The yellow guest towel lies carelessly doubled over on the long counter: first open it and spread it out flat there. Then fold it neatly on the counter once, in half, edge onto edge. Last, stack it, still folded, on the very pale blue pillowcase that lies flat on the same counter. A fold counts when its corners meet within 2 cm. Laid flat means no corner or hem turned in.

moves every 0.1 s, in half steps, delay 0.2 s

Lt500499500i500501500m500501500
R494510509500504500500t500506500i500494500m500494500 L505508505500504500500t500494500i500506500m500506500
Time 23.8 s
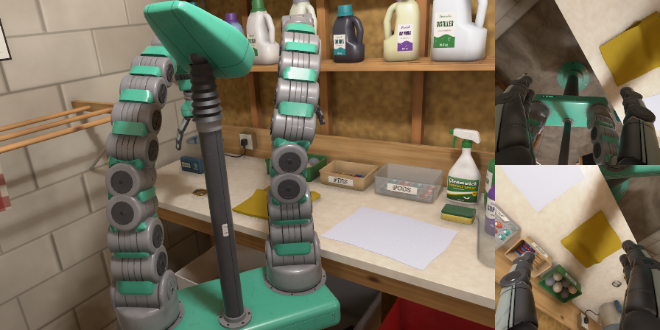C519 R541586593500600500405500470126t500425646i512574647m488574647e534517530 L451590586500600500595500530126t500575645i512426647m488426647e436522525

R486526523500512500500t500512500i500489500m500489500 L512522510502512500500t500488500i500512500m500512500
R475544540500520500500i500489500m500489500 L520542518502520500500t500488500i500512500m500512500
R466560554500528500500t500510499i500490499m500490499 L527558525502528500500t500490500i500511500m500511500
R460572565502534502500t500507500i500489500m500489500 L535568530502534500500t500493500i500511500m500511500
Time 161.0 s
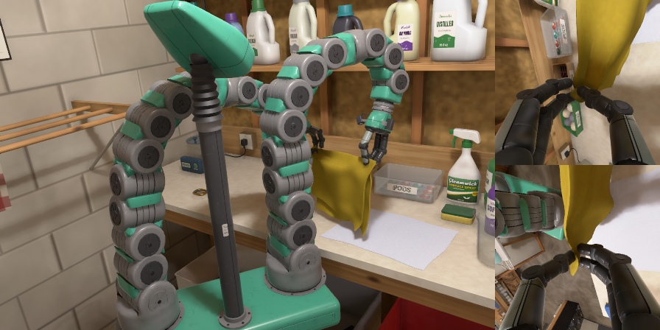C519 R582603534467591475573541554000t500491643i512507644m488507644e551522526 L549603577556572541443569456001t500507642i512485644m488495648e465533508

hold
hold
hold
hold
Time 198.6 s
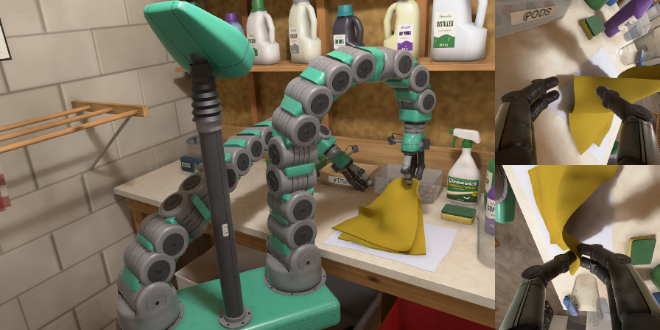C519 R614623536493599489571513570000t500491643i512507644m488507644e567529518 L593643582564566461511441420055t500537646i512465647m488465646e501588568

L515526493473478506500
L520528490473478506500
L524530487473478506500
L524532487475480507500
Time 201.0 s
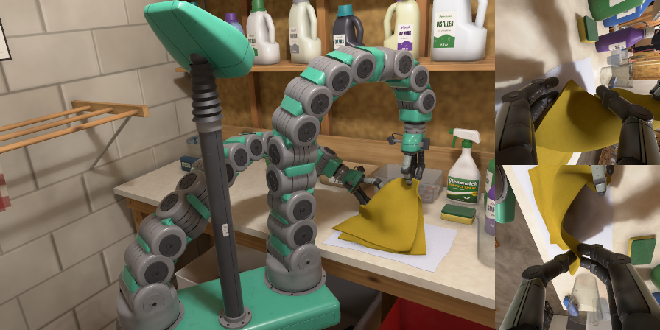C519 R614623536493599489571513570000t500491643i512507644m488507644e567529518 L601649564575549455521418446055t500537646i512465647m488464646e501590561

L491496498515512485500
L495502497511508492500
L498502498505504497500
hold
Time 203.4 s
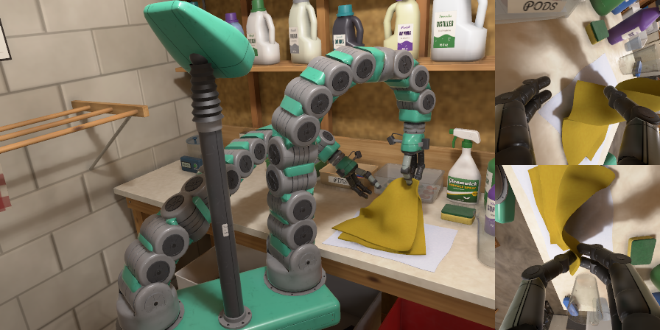C519 R614623536493599489571513570000t500491643i512507644m488507644e567529518 L596646580564566461511442419080t500549646i512452647m488452646e504590566

L492488500525526493500
L493490495525526493500
L493492495525524495500
L494494493526524497500
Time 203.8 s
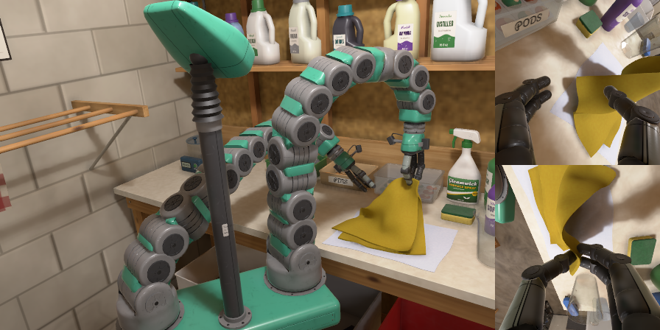C519 R614623536493599489571513570000t500491643i512507644m488507644e567529518 L594643580561570462491459409080t500549646i512452647m488452646e503587565

L496494491526526497500
L498496490525526495500
L498496490525526495500
L498496488524528497500
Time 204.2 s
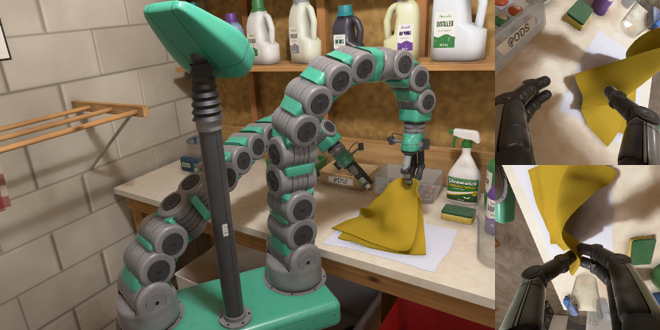C519 R614623536493599489571513570000t500491643i512507644m488507644e567529518 L593641578557575466472478406080t500549646i512452647m488452646e504583562

L499496486524528497500
L502498489524528495500
L504500489521528494500
L505502487519530494500
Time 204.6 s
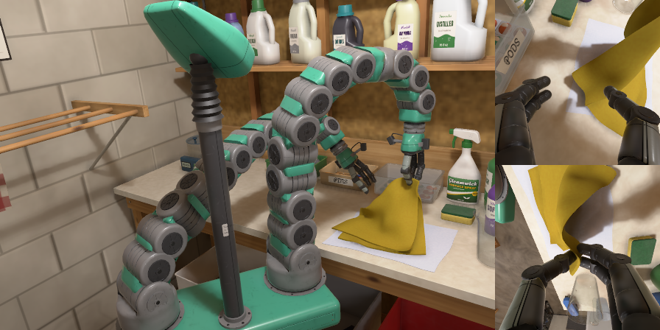C519 R614623536493599489571513570000t500491643i512507644m488507644e567529518 L592641576552579469452496412080t500549646i512452647m488452646e506580560

L505502487522530496500
L505504487521528494500
L507504484519530494500
L505506485517530494500
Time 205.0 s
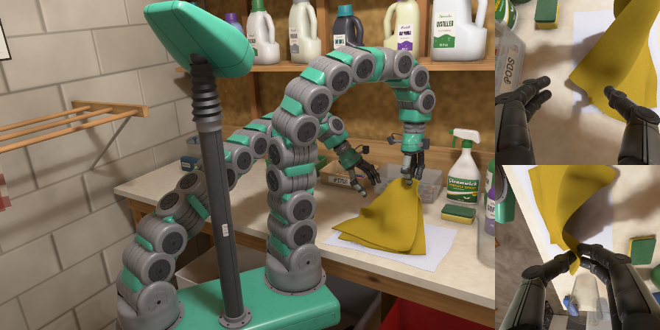C519 R614623536493599489571513570000t500491643i512507644m488507644e567529518 L594642573549582470434512426080t500549646i512452647m488452646e508580557

L507508484515528495500
L507508486513522495500
L505506493509514496500
L502502498504508497500
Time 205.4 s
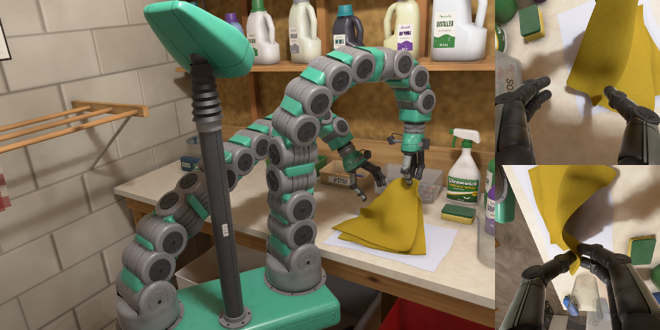C519 R614623536493599489571513570000t500491643i512507644m488507644e567529518 L595643569546584470421523443080t500549646i512452647m488452646e510580555

hold
L500500500500500500500
hold
L502502498t500502500i500498500m500498500
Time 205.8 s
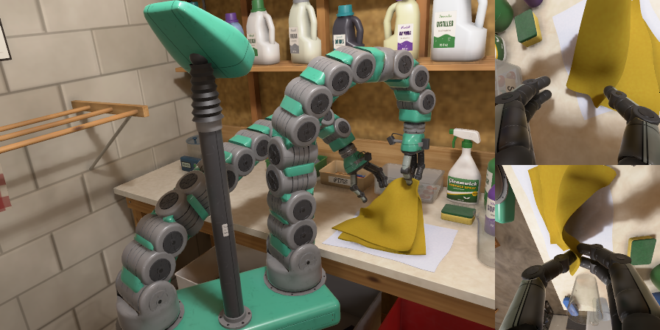C519 R614623536493599489571513570000t500491643i512507644m488507644e567529518 L595643569545584470419525446080t500549646i512452647m488452646e510580555

L505510485495500503500t500508500i500492500m500492500
L511520471491498506500t500510500i500490500m500490500
L514526467489498508500
L512528467489500508500
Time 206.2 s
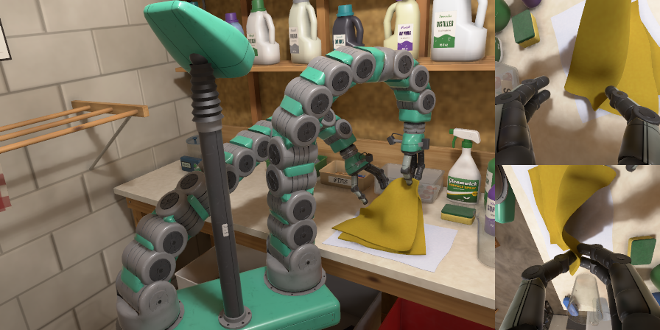C519 R614623536493599489571513570000t500491643i512507644m488507644e567529518 L596646566544584468419521445092t500555646i512446647m488446647e512582555

L509528472489502508500
L507528474489502508500
L506528478491502508500
L506528480493502507500e520530496
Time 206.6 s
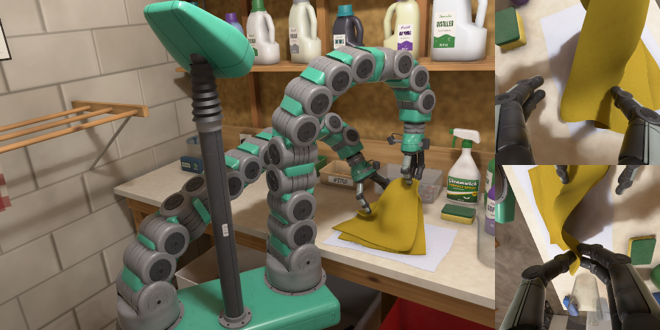C519 R614623536493599489571513570000t500491643i512507644m488507644e567529518 L598652559538584461418511444099t500559646i512442647m488442646e517589555

L503530483493502507500e520530496
L503528483493502507500
L502516491
L502506498498500500500
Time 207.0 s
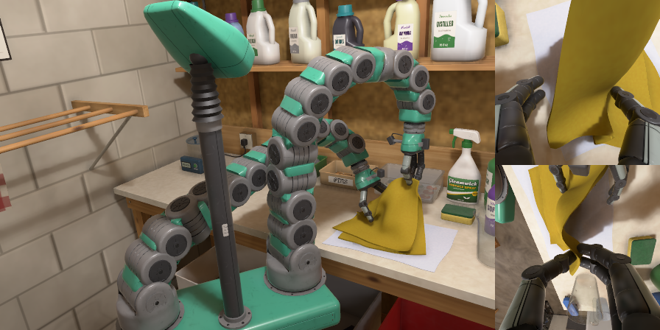C519 R614623536493599489571513570000t500491643i512507644m488507644e567529518 L599658555532584456417504445100t500559646i512442647m488442646e521597555

hold
hold
hold
hold
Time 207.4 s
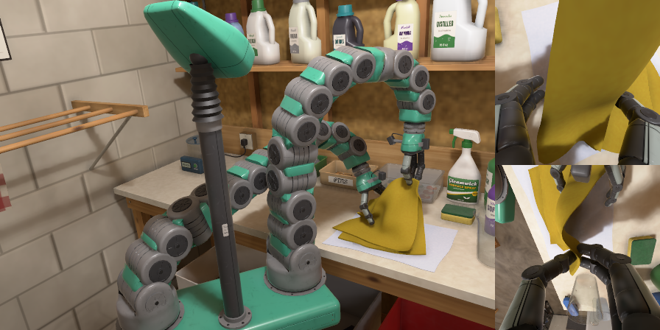C519 R614623536493599489571513570000t500491643i512507644m488507644e567529518 L599659554532583455416503445100t500559646i512442647m488442646e522598555

hold
hold
hold
L494500501t500494500i500505500m500505500
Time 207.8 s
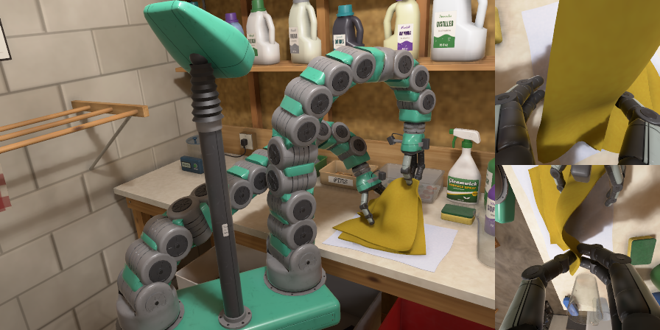C519 R614623536493599489571513570000t500491643i512507644m488507644e567529518 L599659554532583455416503445100t500559646i512442647m488442646e522598555

L490500500t500488500i500510500m500511500
L487498498t500488500i500512500m500513500
L487498498i500512500m500512500
L485498499t500496500i500512500m500512500
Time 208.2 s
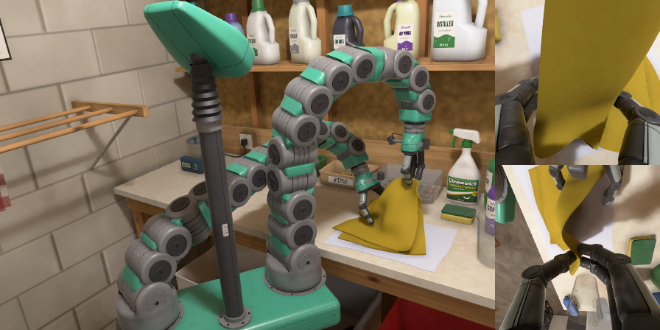C519 R614623536493599489571513570000t500491643i512507644m488507644e567529518 L598659554533583455417503445082t500550646i512450647m488451646e520595555

L486496501t500497500i500505500m500505500
L486492503500500502500t500495500i500505500m500505500
L487488505501498504500t500493500i500504500m500503500
L487480507501498506500t500498500i500506500m500506500
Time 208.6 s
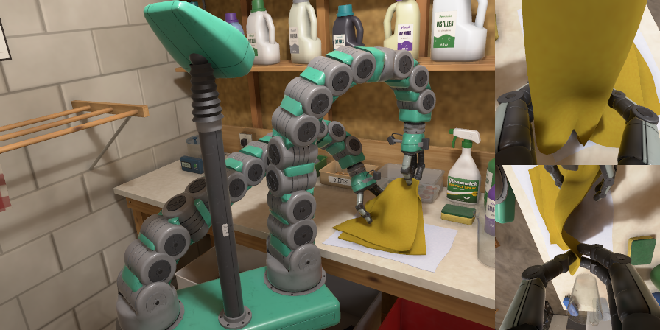C519 R614623536493599489571513570000t500491643i512507644m488507644e567529518 L594658555532584456417503445068t500545646i512459647m488460646e518591554

L487474509501498506500t500483497i500517497m500517497
L488470511501498506500t500471492i500526494m500527494
L488466513501498506500t500473493i500523495
L484466513501498504500t500485496i500515497m500515497
